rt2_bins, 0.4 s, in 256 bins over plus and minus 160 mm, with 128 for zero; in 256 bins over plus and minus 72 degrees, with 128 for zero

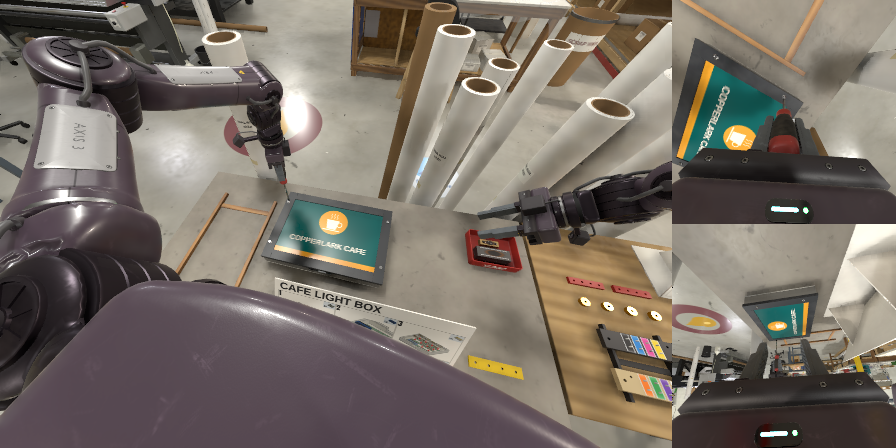R 517 -186 1176, -6 71 -71, -100 -8 1, 47. L 545 404 1089, -1 0 -100, 82 57 -1, 29. Base. Head 23 57. Camera 119 26 1623, 50 21 -84, 39 -92 0

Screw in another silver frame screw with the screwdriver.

0 128 128 128 128 128 128 147 128 128 128 128 128 48 254 128 128 128 128 128
